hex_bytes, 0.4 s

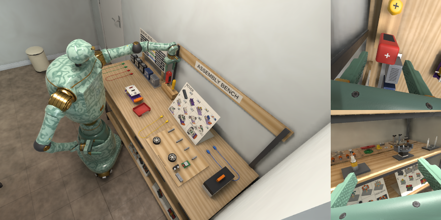R -395 1299 738, 100 7 6, 7 -19 -98, 110. L 123 927 1337, 0 100 0, -85 0 -53, 64. Base. Camera 2033, 7 74 67, 100 -9 0

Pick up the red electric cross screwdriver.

800800800800800800000802814ADC83A81D7E36B5800800800
